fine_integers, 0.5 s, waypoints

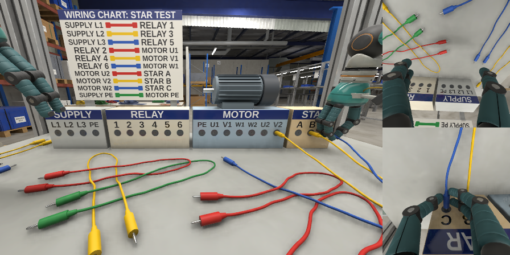R 589 -423 61, 12 -1 -99, -3 100 -1, 9, tips 0 -14 146, 12 12 147, -12 13 148. L 429 309 159, 20 0 -98, -1 100 -1, 126, tips 0 75 145, 12 -74 147, -12 -74 147. Base. Head 0 15. Camera 199 0 184, 97 0 -26, 0 -100 0
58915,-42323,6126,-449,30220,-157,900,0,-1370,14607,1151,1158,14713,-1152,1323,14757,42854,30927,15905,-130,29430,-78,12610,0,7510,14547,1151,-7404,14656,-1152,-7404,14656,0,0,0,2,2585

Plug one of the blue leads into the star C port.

59497,-42460,6213,-580,30216,-153,0,0,1453,13063,1152,-819,13710,-1152,-939,13712,42845,30898,15925,-128,29427,-78,12610,0,7515,14544,1152,-7406,14654,-1151,-7406,14654,5,0,1,7,2582
